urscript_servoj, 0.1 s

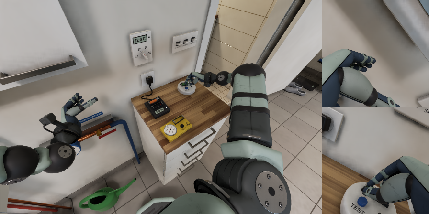R joints 113 47 -32 56 -72 1 -7, 555 -502 63, 37 45 -82, 92 -6 38, 0, tips 13 31 105, 13 47 106, 5 36 63, -8 34 55. L joints 138 19 36 131 -1 63 68, 524 3 242, 52 -85 7, -83 -49 26, 81, tips 13 10 103, 18 -89 104, 3 -89 105, -11 -90 102. Torso joints 704. Camera 120 -43 564, 55 -35 -76, -54 -84 0
servoj([1.9651, 0.8284, -0.5572, 0.9818, -1.2572, 0.0147, -0.1229]) # right
rq_move(255) # right
set_thumb([0.013, 0.031, 0.105]) # right
set_index([0.013, 0.047, 0.106]) # right
set_middle([0.005, 0.036, 0.063]) # right
set_ring([-0.008, 0.034, 0.055]) # right
servoj([2.4065, 0.3327, 0.6216, 2.2816, -0.0110, 1.1024, 1.1844]) # left
rq_move(0) # left
set_thumb([0.013, 0.010, 0.103]) # left
set_index([0.018, -0.089, 0.104]) # left
set_middle([0.003, -0.089, 0.105]) # left
set_ring([-0.011, -0.090, 0.102]) # left
set_torso([0.704])

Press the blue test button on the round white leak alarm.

servoj([1.9702, 0.8370, -0.5423, 1.0200, -1.2528, 0.0316, -0.1915]) # right
set_ring([-0.009, 0.034, 0.056]) # right
servoj([2.4072, 0.3340, 0.6234, 2.2803, -0.0067, 1.0997, 1.1874]) # left
